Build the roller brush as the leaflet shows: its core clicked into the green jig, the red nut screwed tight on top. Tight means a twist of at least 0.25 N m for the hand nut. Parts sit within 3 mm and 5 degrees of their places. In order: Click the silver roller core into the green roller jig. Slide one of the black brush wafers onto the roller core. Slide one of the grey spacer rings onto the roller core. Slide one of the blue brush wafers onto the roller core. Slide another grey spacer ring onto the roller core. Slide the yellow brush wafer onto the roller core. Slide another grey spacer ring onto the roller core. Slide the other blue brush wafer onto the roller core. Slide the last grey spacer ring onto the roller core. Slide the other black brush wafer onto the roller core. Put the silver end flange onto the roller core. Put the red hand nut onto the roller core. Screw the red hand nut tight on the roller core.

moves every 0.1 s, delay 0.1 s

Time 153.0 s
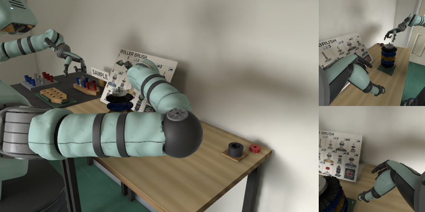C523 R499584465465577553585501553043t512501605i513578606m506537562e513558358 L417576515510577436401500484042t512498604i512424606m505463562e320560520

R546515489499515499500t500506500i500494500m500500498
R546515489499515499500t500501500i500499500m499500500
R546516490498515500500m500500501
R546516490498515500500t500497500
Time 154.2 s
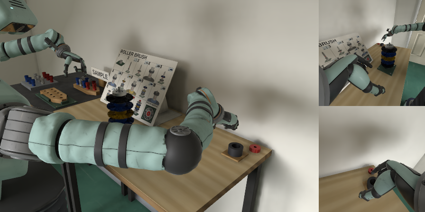C523 R563606453504581559599502489037t513505605i513574606m505537562e513567357 L417576515510577437401500484042t512498604i512424606m505463562e320560520

R545515491499514498500t500505500i500495500m500500499e502510526
R540513492499513499500t500497500i500503500m500500501
R533510494499511499500
R523506496499508499500
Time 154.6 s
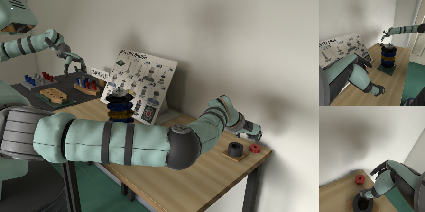C523 R583613449516582555595501470034t513508605i513571606m505537562e513571367 L417576515510577437401500484042t512498604i512424606m505463562e320560520

R513503497500506499500
R506500499
R502499500
hold
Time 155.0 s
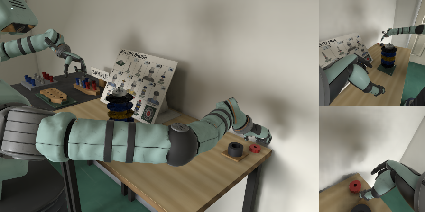C523 R589615448521582554593500463037t513505605i513573606m505537562e513573372 L417576515510577437401500484042t512498604i512424606m505463562e320560520

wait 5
R498498499
hold
hold
hold
